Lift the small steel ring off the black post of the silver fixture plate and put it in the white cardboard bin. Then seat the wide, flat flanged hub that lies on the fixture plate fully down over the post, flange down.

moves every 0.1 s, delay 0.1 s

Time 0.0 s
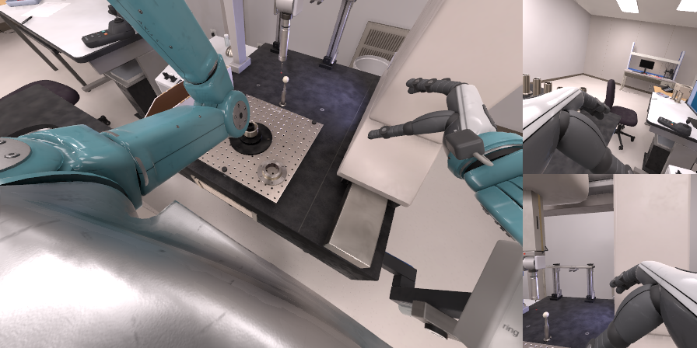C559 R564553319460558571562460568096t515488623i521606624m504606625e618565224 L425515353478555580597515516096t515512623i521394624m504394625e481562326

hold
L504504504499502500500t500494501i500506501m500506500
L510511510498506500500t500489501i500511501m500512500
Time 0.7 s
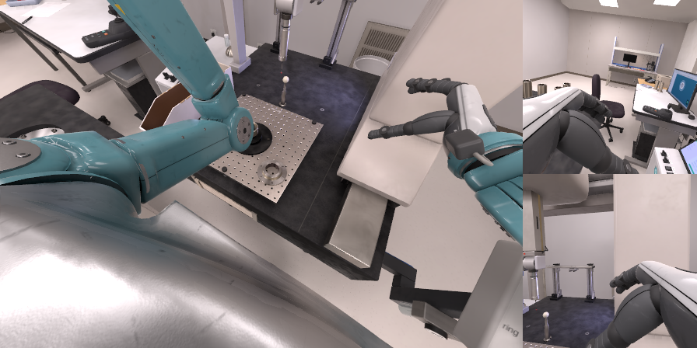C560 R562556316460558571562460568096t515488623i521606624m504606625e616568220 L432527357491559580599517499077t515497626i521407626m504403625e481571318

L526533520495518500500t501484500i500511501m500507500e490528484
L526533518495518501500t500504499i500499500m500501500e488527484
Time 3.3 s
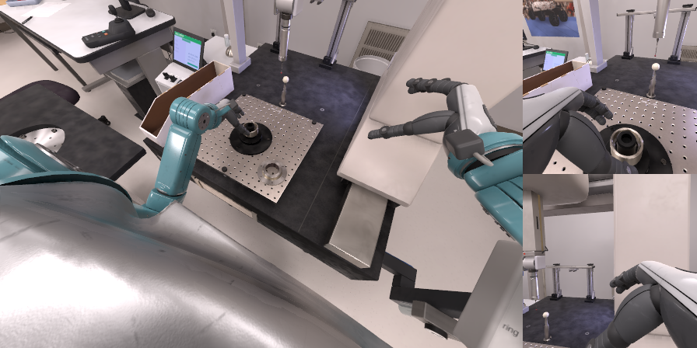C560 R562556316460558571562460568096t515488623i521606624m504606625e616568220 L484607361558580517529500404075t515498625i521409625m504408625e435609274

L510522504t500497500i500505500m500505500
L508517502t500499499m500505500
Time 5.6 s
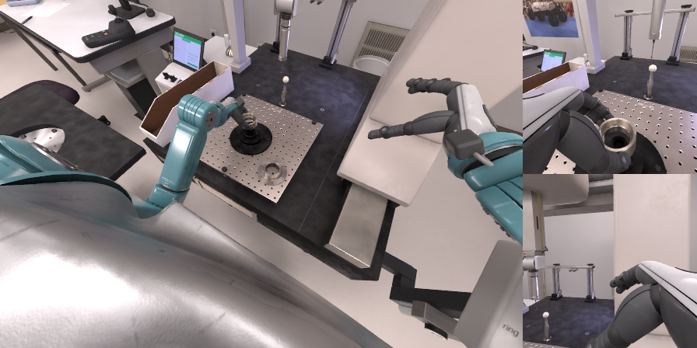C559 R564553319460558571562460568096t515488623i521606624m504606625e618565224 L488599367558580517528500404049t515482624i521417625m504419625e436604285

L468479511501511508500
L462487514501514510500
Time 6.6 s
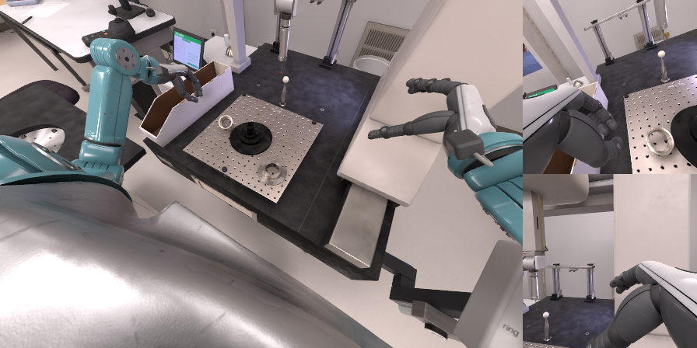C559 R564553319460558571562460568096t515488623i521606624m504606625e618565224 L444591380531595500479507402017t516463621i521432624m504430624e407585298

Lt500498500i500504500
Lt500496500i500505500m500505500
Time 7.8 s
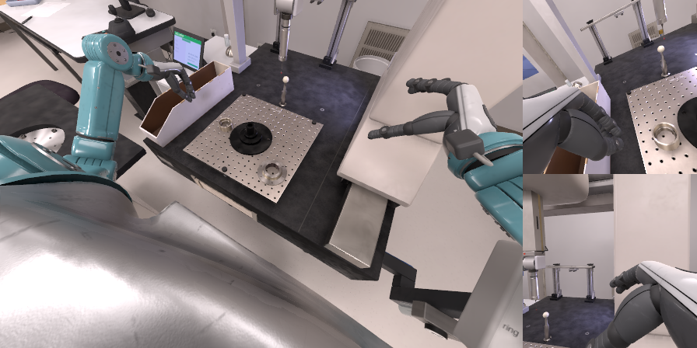C559 R564553319460558571562460568096t515488623i521606624m504606625e618565224 L441591381529596499476507403000t515460624i521447626m504446625e405584299

L511512500498491493500t500515500i500484500m500488499
L515515500498489491500t500518500i500484500m500486500
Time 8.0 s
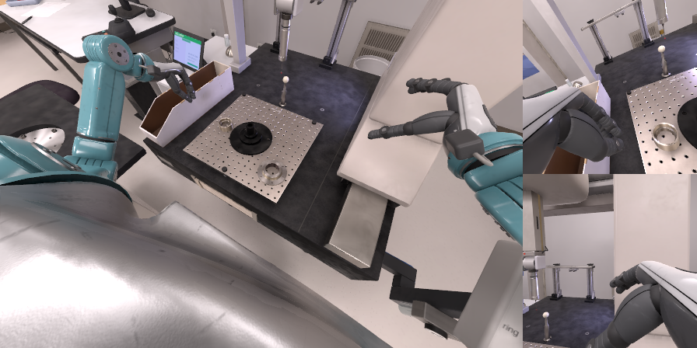C559 R564553319460558571562460568096t515488623i521606624m504606625e618565224 L443592381532595500480506402011t515466624i521441625m504440625e407586297

L516517500498488491500t500518500i500481500m500485500
L516517499498487491500t500518500i500481500m500483501
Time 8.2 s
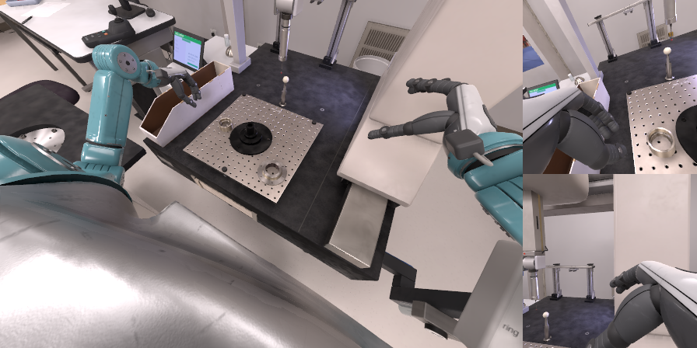C559 R564553319460558571562460568096t515488623i521606624m504606625e618565224 L446596381538592501489506401031t515477624i521431626m504431625e411590295

L516518499498487490500t500518500i500480500m500482501
L516518500498487490500t500515500i500485500m500482500
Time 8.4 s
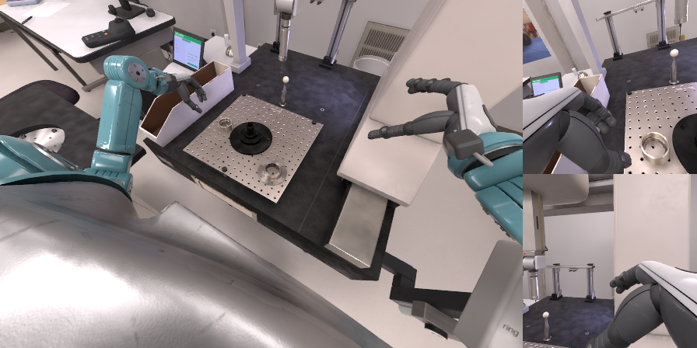C559 R564553319460558571562460568096t515488623i521606624m504606625e618565224 L449598381542591503496505400048t515485624i521421626m504423625e412592294

L516518500498488490500t500510500
L514515499498489492500
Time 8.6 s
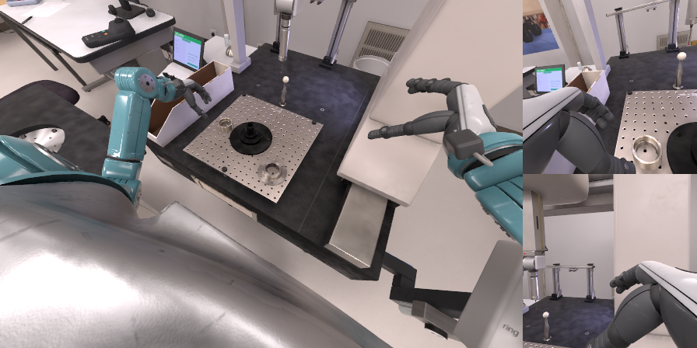C559 R564553319460558571562460568096t515488623i521606624m504606625e618565224 L453602381549587506506503400070t515496625i521409626m504412626e417595291

L511512499498491493500
L507508500499495496500
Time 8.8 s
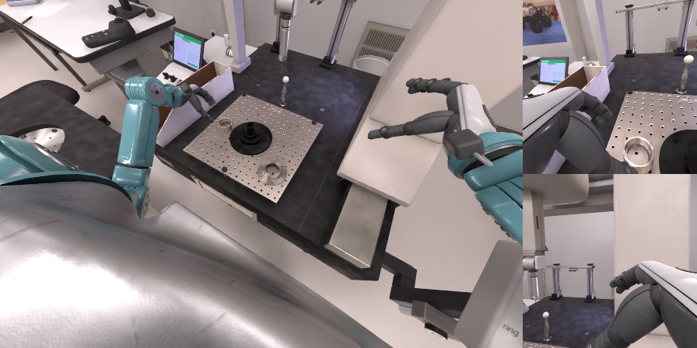C559 R564553319460558571562460568096t515488623i521606624m504606625e618565224 L456605381554584509514501401079t515500625i521406626m504406625e421598289

L503503500
hold
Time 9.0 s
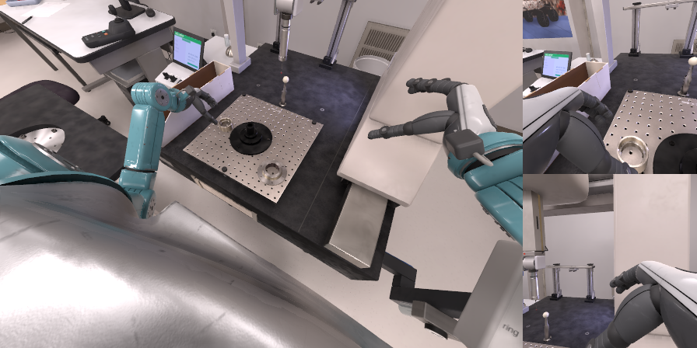C560 R562556316460558571562460568096t515488623i521606624m504606625e616568220 L456610377556582511519500402080t515501625i521406626m504405625e421603284

hold
L505510501t500499500i500501500m500502500
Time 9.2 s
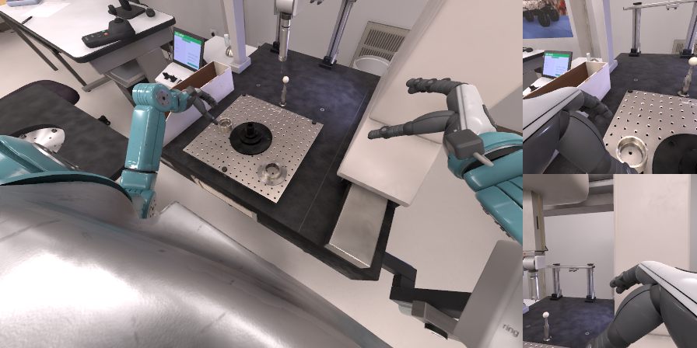C559 R564553319460558571562460568096t515488623i521606624m504606625e618565224 L458607381556582511519500402080t515501625i521406626m504405625e423600287

L510521503i500499500m500501500
L513527503t500492501i500504500m500503500
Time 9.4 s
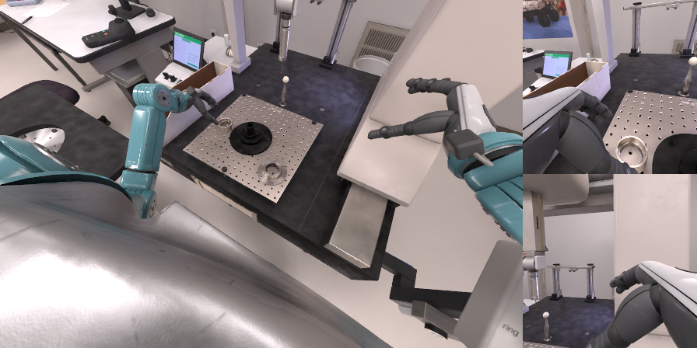C559 R564553319460558571562460568096t515488623i521606624m504606625e618565224 L459608381556582511519500402080t515501625i521406626m504406625e424600287

L512527503t500496500m500505500
L511523502m500505500
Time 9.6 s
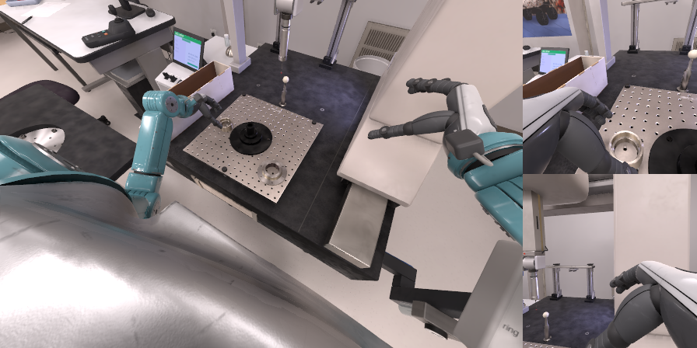C559 R564553319460558571562460568096t515488623i521606624m504606625e618565224 L461614382556582511519500402077t515499625i521407626m504407625e426601286

L508518502t500499499i500503500m500505500
L505510501t500498500i500504500m500505500
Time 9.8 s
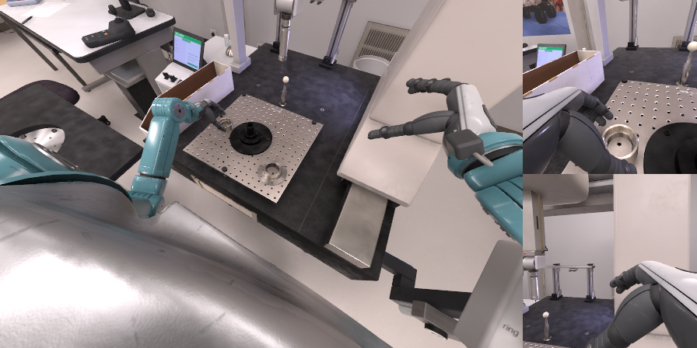C559 R564553319460558571562460568096t515488623i521606624m504606625e618565224 L464620383556582510519500402070t515496625i521410626m504411625e429602285

Lt500496500m500505500
Lt500496500i500504500m500505500
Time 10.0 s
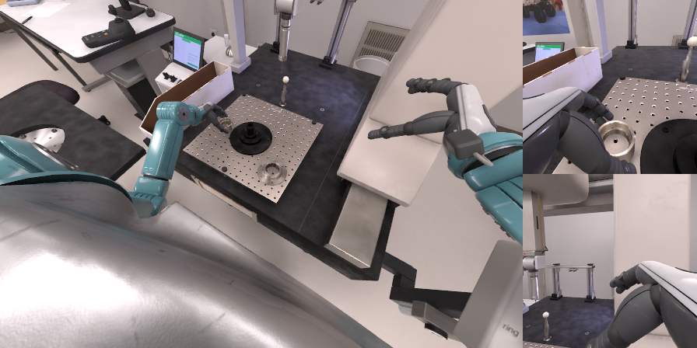C559 R564553319460558571562460568096t515488623i521606624m504606625e618565224 L465622383556582511519500402066t515495625i521413626m504414625e429603285

Lt500496500i500504500m500505500
Lt500496500i500504500m500505500
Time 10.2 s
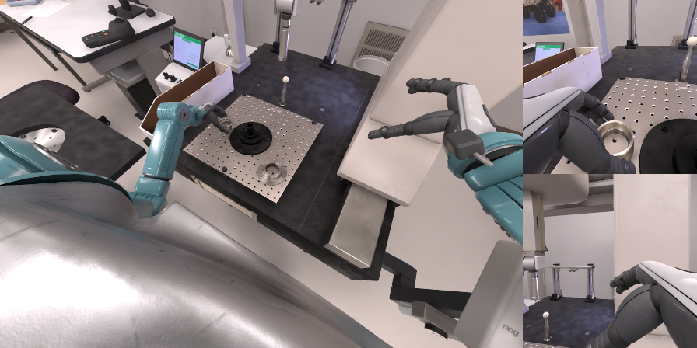C559 R564553319460558571562460568096t515488623i521606624m504606625e618565224 L465622383556582511519500402062t515493625i521414626m504416625e429603285

Lt500496500i500504500m500505500
Lt500496500i500504500m501500500
Lt500496500i500504500m500499500
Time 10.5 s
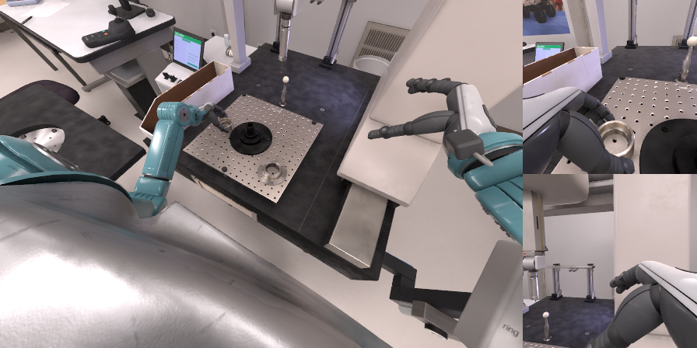C559 R564553319460558571562460568096t515488623i521606624m504606625e618565224 L465622383556582511519500402054t515489625i521419626m504420625e429603285

Lt500501500i500505500
Li500502500
Lt500493499i500505499m500503499
Lt501483498i500508499m500505499
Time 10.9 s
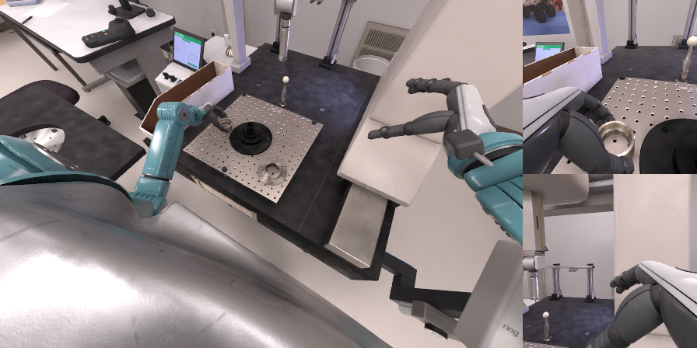C559 R564553319460558571562460568096t515488623i521606624m504606625e618565224 L465622383556582511519500402052t515488624i521422625m504421625e429603285

L500498500t501479497i500513498m500507499
L500490500
L500478501t502480497i500515498m500508499
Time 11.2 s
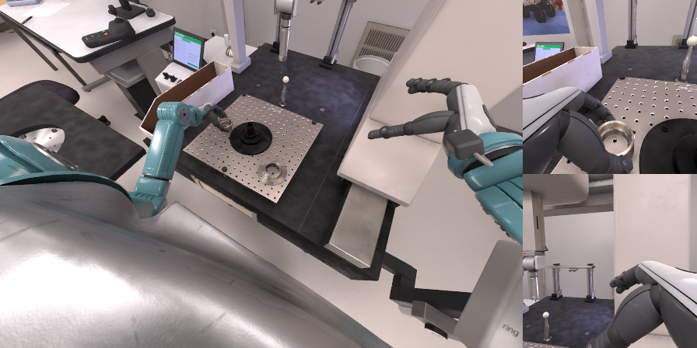C559 R564553319460558571562460568096t515488623i521606624m504606625e618565224 L465622383556582510519500402050t515486624i521422625m504421625e429603285

L500466501
L499458500
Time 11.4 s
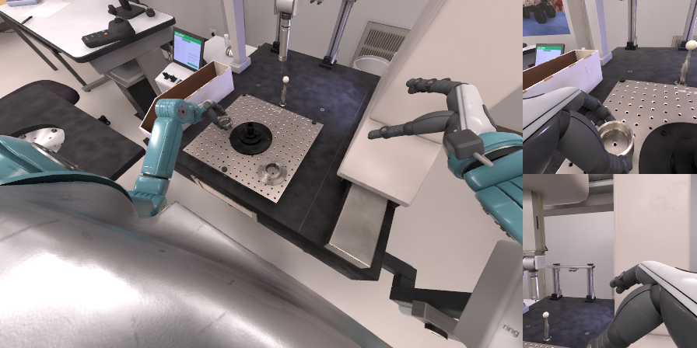C559 R564553319460558571562460568096t515488623i521606624m504606625e618565224 L465618383556582511519500402050t514487624i521422625m504421625e429602286

L495455501t502479497
L490457502
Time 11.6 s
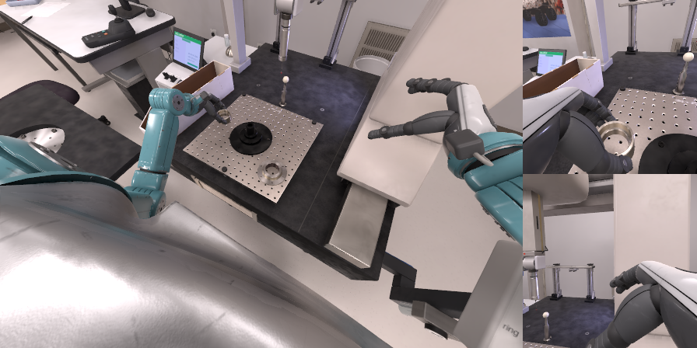C559 R564553319460558571562460568096t515488623i521606624m504606625e618565224 L465609383556582511519500402050t515487624i522423626m504422625e428601289

L486465504500503502500
L483474506501507505500
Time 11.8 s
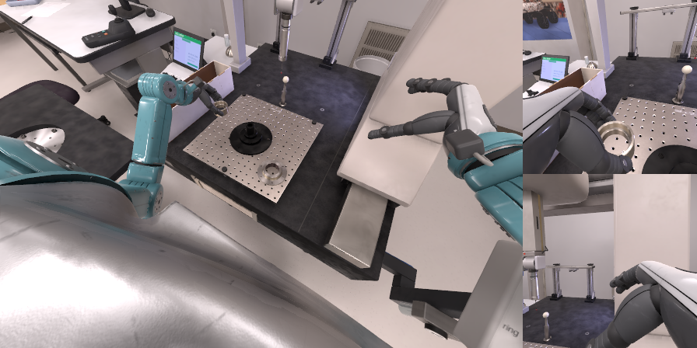C559 R564553319460558571562460568096t515488623i521606624m504606625e618565224 L463600383556582511519500402050t515487624i522423626m504422625e426599293

L479482507502511508500
L476487507502513510500
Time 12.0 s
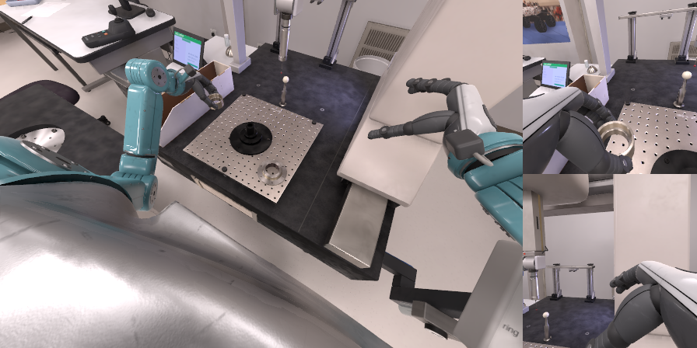C559 R564553319460558571562460568096t515488623i521606624m504606625e618565224 L458594385553585508512502401050t515487624i522423626m504422625e420593299

L472491508502514510500
L469494510502515510500
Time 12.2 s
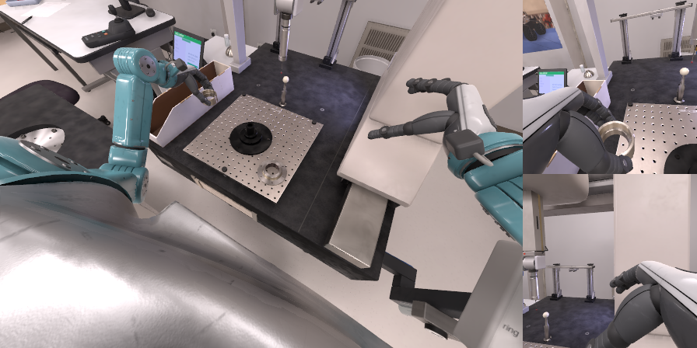C559 R564553319460558571562460568096t515488623i521606624m504606625e618565224 L453591386547588504502504400050t515487624i522423626m504422625e415589301

L467497510502515511500
L466498510503514511500
